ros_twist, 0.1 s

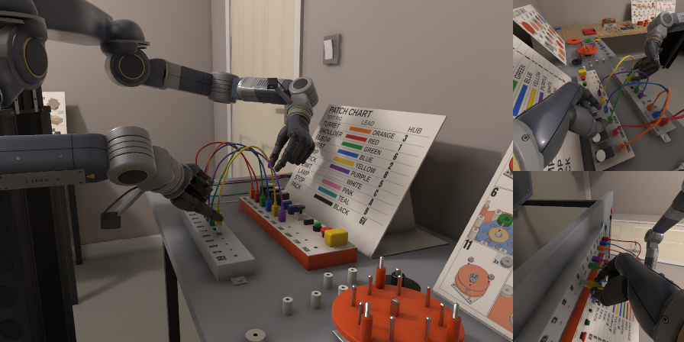R 407 -121 71, 67 39 -63, -50 86 0, 2, tips 15 35 124, 16 59 125, 6 45 63, -10 43 56, -22 42 51. L 499 92 126, -49 -29 -82, -50 86 0, 11, tips 15 -28 124, 15 -66 126, 7 -44 74, -10 -40 66, -21 -39 59. Base. Camera 599 -803 316, -16 96 -22, 99 16 0

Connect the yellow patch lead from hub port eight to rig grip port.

right_twist: {linear: {x: 0.004, y: -0.001, z: -0.013}, angular: {x: 0.00, y: 0.00, z: 0.00}}
right_gripper: {position: 0.001}
right_thumb: {thumb_x: 0.000, thumb_y: 0.000, thumb_z: 0.000}
right_index: {index_x: 0.000, index_y: 0.000, index_z: 0.000}
right_middle: {middle_x: 0.000, middle_y: 0.000, middle_z: 0.000}
right_ring: {ring_x: 0.000, ring_y: 0.000, ring_z: 0.000}
right_little: {little_x: 0.000, little_y: 0.000, little_z: 0.000}
left_twist: {linear: {x: 0.000, y: 0.000, z: 0.000}, angular: {x: 0.00, y: 0.00, z: 0.00}}
left_gripper: {position: 0.011}
left_thumb: {thumb_x: 0.000, thumb_y: 0.000, thumb_z: 0.000}
left_index: {index_x: 0.000, index_y: 0.000, index_z: 0.000}
left_middle: {middle_x: 0.000, middle_y: 0.000, middle_z: 0.000}
left_ring: {ring_x: 0.000, ring_y: 0.000, ring_z: 0.000}
left_little: {little_x: 0.000, little_y: 0.000, little_z: 0.000}
cmd_vel: {linear: {x: 0.000, y: 0.000}, angular: {z: 0.00}}
